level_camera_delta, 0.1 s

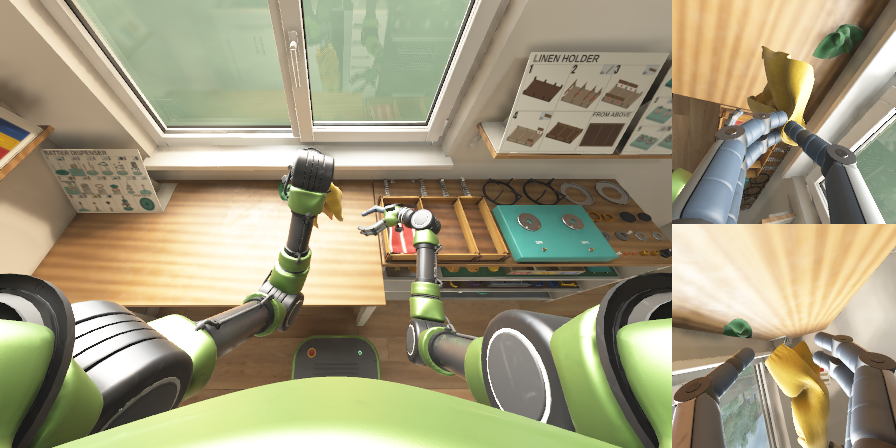R 109 735 466, -86 51 8, -18 -16 -97, 65, tips 0 -42 146, 12 41 147, -12 40 147. L -44 512 455, 11 94 32, -33 -27 91, 0, tips 0 9 146, 12 -5 146, -12 -8 148. Base. Head 0 58. Camera 1690, 0 85 53, 100 0 0

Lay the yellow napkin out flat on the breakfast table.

R492497498499506507487t500507499i500494499m500494499 L499499497505484496500t500468479i500523487m500527485 B500500500
